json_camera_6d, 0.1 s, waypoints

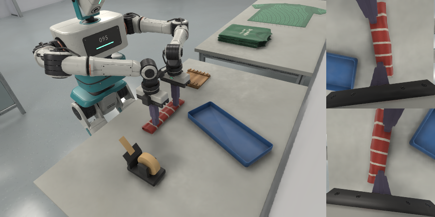R -32 58 934, 8 77 63, 79 33 -51, 0. L 61 -27 1026, 8 77 63, -80 -33 51, 0. Base. Camera 659, -8 -77 -63
{"right": {"position": [-0.032, 0.058, 0.934], "rotation": [0.601, -0.541, 0.588, 0.795, 0.332, -0.508], "gripper": 0.000}, "left": {"position": [0.061, -0.027, 1.026], "rotation": [-0.601, 0.539, -0.590, -0.796, -0.335, 0.505], "gripper": 0.000}, "base": [0.000, 0.000, 0.000]}

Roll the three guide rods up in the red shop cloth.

{"right": {"position": [-0.027, 0.061, 0.932], "rotation": [0.604, -0.539, 0.587, 0.793, 0.336, -0.508], "gripper": 0.000}, "left": {"position": [0.066, -0.023, 1.024], "rotation": [-0.601, 0.537, -0.592, -0.796, -0.337, 0.503], "gripper": 0.000}, "base": [0.000, 0.000, 0.001]}
